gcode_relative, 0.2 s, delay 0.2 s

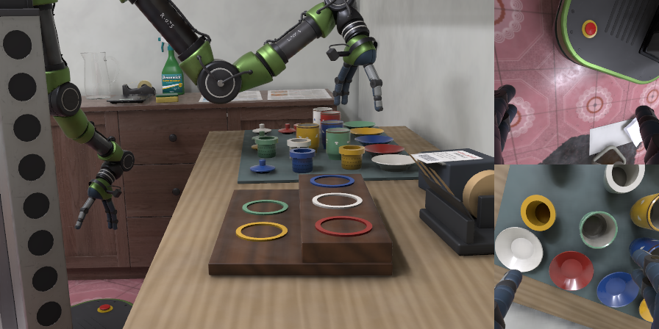R 503 -574 928, 0 0 -100, 22 98 0, 122, tips 0 -70 146, 12 69 147, -12 69 147. L 218 279 484, -28 -11 -95, -93 -23 30, 126, tips 0 75 145, 12 -74 147, -12 -74 147. Base. Camera -602 -1444 1114, 64 74 -23, 75 -66 -3

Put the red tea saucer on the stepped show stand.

T1 G91 G1 X19.6 Y-11.0 Z-13.5 A0.0 B-0.2 C6.0 S103.2
T1 M100 (thumb) 0.0 6.1 1.1
T1 M100 (index) 0.0 -5.3 1.2
T1 M100 (middle) 0.0 -5.3 1.2
